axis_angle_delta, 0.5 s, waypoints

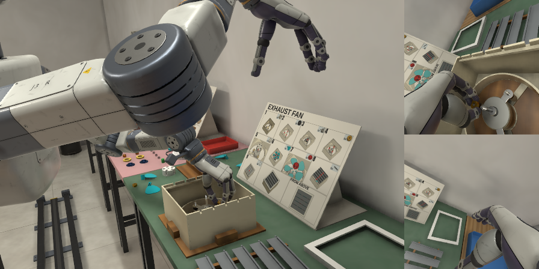R 622 -123 1260, 0 0 -100, 100 0 0, 96, tips 15 -12 123, 21 106 124, 4 106 125, -13 107 122, -28 104 102. L 526 131 862, 7 3 -100, -83 56 -4, 8, tips 15 -31 124, 23 -55 125, 6 -54 125, -10 -40 60, -21 -40 54. Base. Camera 353 -762 1346, 14 95 -29, 98 -17 -8

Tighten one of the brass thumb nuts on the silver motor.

right position: 0.0 0.0 0.0; thumb: 0.0 0.0 0.0
left position: 0.1 0.1 0.0; rotation: 0.02 -0.01 -1.00 40.6; gripper: 0.0; thumb: 0.0 -1.8 -0.6; index: -0.2 1.0 -0.5; middle: 0.0 0.7 -0.4; ring: 0.0 -0.1 -0.3; little: 0.0 -0.1 -0.3
base: 0.0 0.0 0.0
